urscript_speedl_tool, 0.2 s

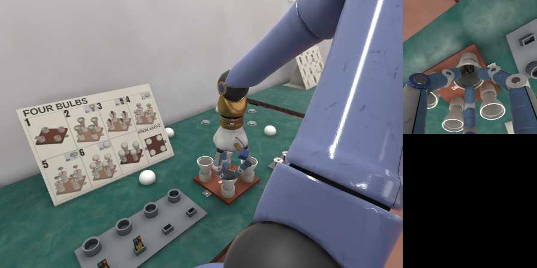R 72 394 507, 0 100 0, -96 0 30, 29, tips 0 -23 146, 19 11 146, -19 11 146. Base. Camera 491, -1 47 88, 100 2 0

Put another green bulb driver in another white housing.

speedl(in_tool([0.000, 0.000, 0.000, 0.00, 0.00, 0.00]), a=5)
rq_move(199)
set_thumb([0.000, 0.000, 0.000])
set_index([0.000, 0.000, 0.000])
set_middle([0.000, 0.000, 0.000])
set_base([0.000, 0.000, 0.00])
